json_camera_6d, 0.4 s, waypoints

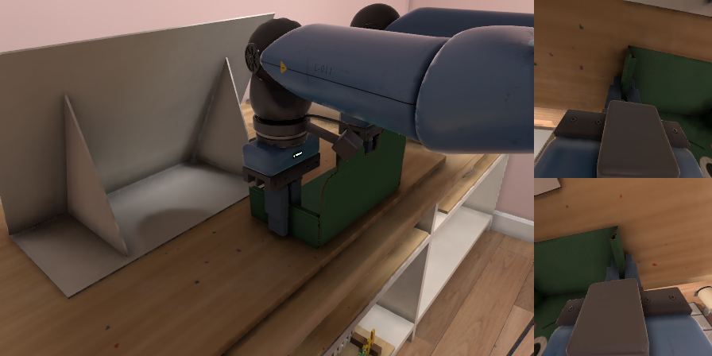R 167 -15 678, 4 88 47, 70 -36 62, 12. L 23 59 547, 4 89 46, 70 -35 62, 12. Base. Camera 333, -4 -89 -46
{"right": {"position": [0.167, -0.015, 0.678], "rotation": [-0.715, -0.299, 0.632, 0.698, -0.361, 0.619], "gripper": 0.012}, "left": {"position": [0.023, 0.059, 0.547], "rotation": [-0.712, -0.302, 0.633, 0.701, -0.353, 0.620], "gripper": 0.012}, "base": [0.000, 0.000, 0.000]}

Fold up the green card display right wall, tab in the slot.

{"right": {"position": [0.167, -0.015, 0.679], "rotation": [-0.714, -0.298, 0.633, 0.698, -0.361, 0.618], "gripper": 0.027}, "left": {"position": [0.024, 0.060, 0.547], "rotation": [-0.711, -0.297, 0.637, 0.701, -0.356, 0.618], "gripper": 0.026}, "base": [0.000, 0.000, 0.000]}
